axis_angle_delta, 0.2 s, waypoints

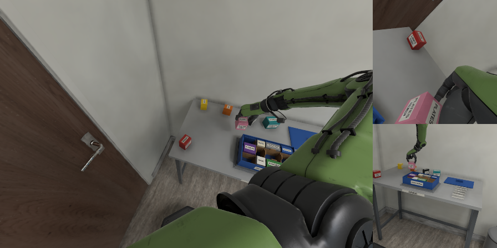R 419 -523 156, 22 -15 -96, 56 83 0, 31, tips 15 15 124, 15 77 125, 6 45 66, -10 41 59. Base. Head -25 52. Camera 119 -33 732, 56 -26 -79, -42 -91 0

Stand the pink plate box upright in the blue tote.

position: -0.1 0.1 0.1; rotation: 0.05 -0.01 -1.00 0.5; gripper: 1.6; thumb: 0.0 0.6 -0.1; index: 0.0 -0.5 -0.1; middle: 0.0 0.0 0.0; ring: 0.0 0.0 0.0
base: -4.1 0.2 -6.1
